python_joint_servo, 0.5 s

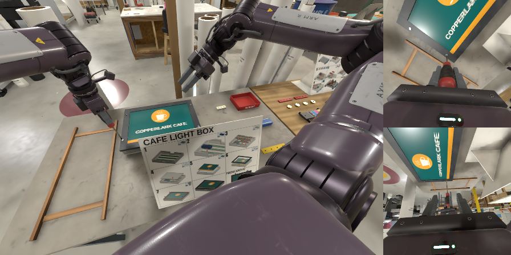R joints -26 115 34 101 -46 53 67, 510 -248 1186, 16 69 -71, -97 23 0, 47. L joints 125 1 -133 65 -67 48 -106, 592 57 1095, 0 0 -100, -97 -23 0, 29. Torso joints 756. Base. Head -32 50. Camera 122 -43 1462, 54 -34 -77, -53 -85 0
right.servo_j([-0.456, 2.013, 0.593, 1.765, -0.794, 0.919, 1.166])
right.gripper.move(0.047)
left.servo_j([2.174, 0.013, -2.315, 1.137, -1.163, 0.840, -1.846])
left.gripper.move(0.029)
torso.move(0.756)
base.move(0.000, 0.000, 0.000)
head.move(-0.557, 0.879)

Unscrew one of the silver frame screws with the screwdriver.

left.servo_j([2.163, 0.016, -2.313, 1.141, -1.155, 0.826, -1.838])
left.gripper.move(0.000)
